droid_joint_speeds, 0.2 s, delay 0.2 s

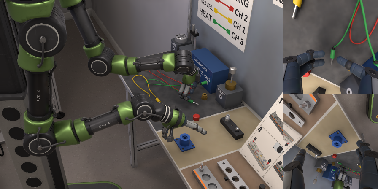R joints -11 -18 123 -11 -43 -142, 491 -128 111, 40 30 -87, -90 31 -31, 126, tips 0 -75 146, 12 74 147, -12 74 147. L joints -11 10 91 -35 -80 -120, 564 189 38, 0 0 -100, 65 76 0, 26, tips 0 22 130, 12 -21 131, -12 -21 130. Torso joints 708. Base. Camera 314 -1042 989, 2 80 -60, 100 -4 -2

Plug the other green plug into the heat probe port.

[0.00, 0.00, 0.00, 0.00, 0.00, 0.00, 0.00, 0.000, 0.000, 0.000, 0.000, 0.000, 0.000, 0.000, 0.000, 0.000, 0.06, 0.01, -0.21, 0.05, 0.22, 0.03, 0.79, 0.000, 0.000, 0.000, 0.000, 0.000, 0.000, 0.000, 0.000, 0.000, 0.000, 0.000, 0.000, 0.00]
